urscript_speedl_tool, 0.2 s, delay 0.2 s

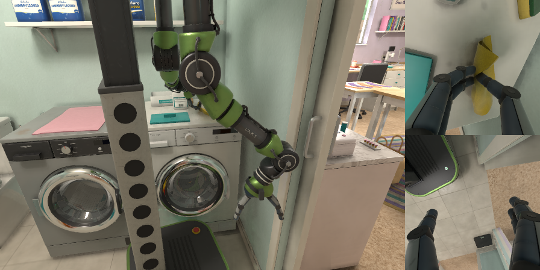R 180 551 563, 8 100 0, 100 -8 -2, 126, tips 0 -75 146, 12 74 147, -12 74 147. L -35 389 1301, 34 90 26, 83 -42 36, 0, tips 0 13 145, 12 -2 145, -12 -1 146. Base. Camera 1282, -1 41 91, 100 2 0

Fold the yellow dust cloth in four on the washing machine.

speedl(in_tool([0.000, 0.000, 0.000, 0.00, 0.00, 0.00]), a=5) # right
rq_move(0) # right
set_thumb([0.000, 0.000, 0.000]) # right
set_index([0.000, 0.000, 0.000]) # right
set_middle([0.000, 0.000, 0.000]) # right
speedl(in_tool([-0.007, -0.033, -0.005, -0.16, 0.07, -0.15]), a=5) # left
rq_move(255) # left
set_thumb([0.000, 0.000, 0.000]) # left
set_index([0.000, 0.000, 0.000]) # left
set_middle([0.000, 0.000, 0.000]) # left
set_base([0.000, 0.000, 0.00])
